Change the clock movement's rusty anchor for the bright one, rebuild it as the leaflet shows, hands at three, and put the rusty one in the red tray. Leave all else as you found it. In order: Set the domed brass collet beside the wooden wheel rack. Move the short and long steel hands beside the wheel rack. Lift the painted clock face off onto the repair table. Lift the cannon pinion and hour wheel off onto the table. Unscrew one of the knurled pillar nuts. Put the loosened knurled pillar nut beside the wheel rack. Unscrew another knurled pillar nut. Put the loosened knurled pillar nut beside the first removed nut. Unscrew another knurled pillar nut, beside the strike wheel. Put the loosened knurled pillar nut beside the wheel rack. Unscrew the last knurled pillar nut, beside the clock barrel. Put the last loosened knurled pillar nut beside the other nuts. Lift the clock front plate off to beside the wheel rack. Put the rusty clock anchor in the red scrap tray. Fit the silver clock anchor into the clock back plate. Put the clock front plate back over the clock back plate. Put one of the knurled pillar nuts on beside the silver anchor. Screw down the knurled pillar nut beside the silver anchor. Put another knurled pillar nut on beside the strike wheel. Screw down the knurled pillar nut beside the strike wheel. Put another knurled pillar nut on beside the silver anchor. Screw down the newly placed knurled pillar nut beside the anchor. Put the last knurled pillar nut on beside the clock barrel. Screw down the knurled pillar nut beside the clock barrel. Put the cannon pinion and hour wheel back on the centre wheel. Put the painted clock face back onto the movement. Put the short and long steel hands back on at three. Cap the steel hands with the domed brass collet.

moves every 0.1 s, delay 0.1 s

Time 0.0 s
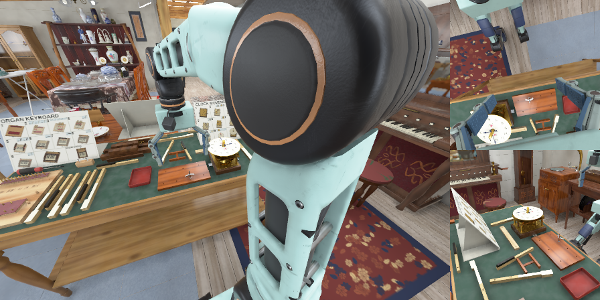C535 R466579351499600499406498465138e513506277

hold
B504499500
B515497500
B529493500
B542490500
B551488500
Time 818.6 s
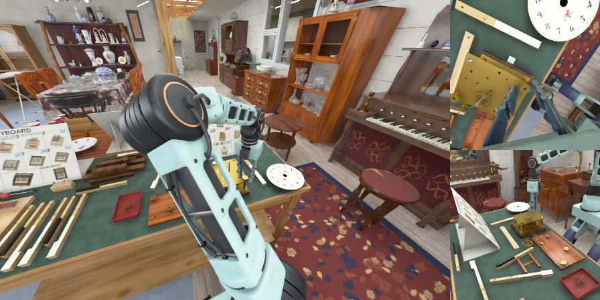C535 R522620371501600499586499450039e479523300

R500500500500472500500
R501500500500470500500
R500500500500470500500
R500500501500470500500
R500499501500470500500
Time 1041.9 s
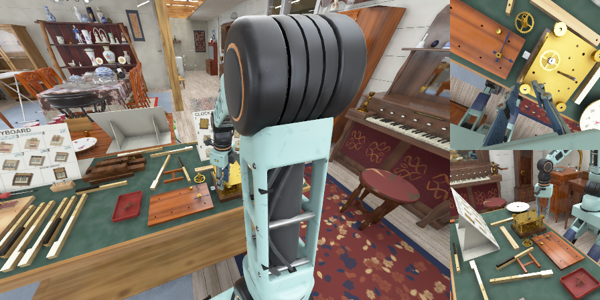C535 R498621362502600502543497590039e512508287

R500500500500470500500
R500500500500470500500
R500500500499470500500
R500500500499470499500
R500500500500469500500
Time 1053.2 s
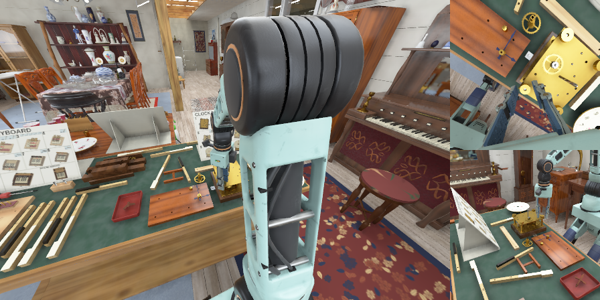C535 R498621362502600502537498593039e512508288

R500500500500470500500
R500500500500470500500
R500500500500470500500
R499500499500470499500
R500500500499470499500
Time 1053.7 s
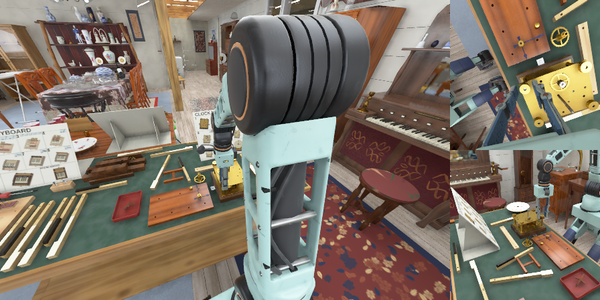C535 R498621362500600502475498597039e513508288

R500500500499470500500
R500500500500470500500
R500500500500470500500
R499500500499470500500
R500500500499470500500
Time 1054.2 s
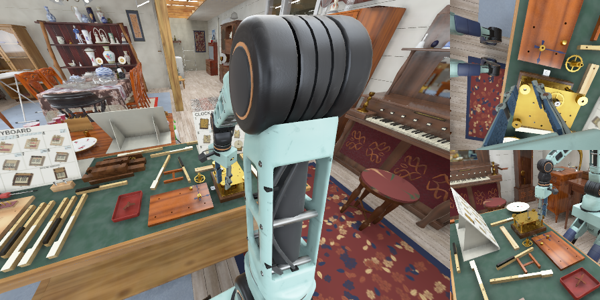C535 R499621362500600502426499567039e513508288

R501500500500470500500
R500500500500470500500
R500500500500470500500
R500500500500470500500
R500500500500470500500
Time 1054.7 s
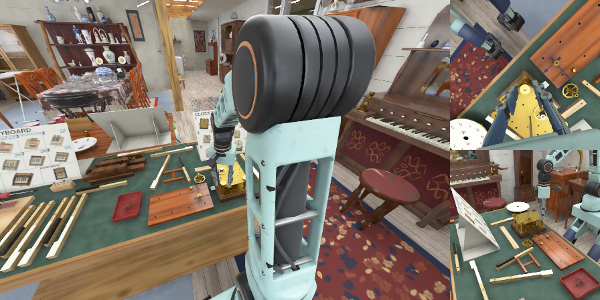C535 R499621363499600501401499515039e514508288

R500500500499469499500
R500500500499469499500
R499500500500470500500
R500500500500470500500
R500500500499470500500
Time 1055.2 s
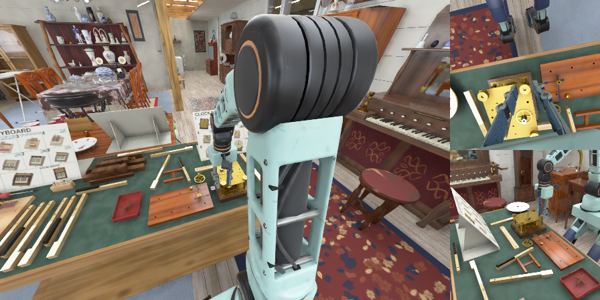C535 R499621363500600500409500458039e514508289

R500500500499477500500
R500500500500490500500
hold
hold
R501500501500500500500
hold
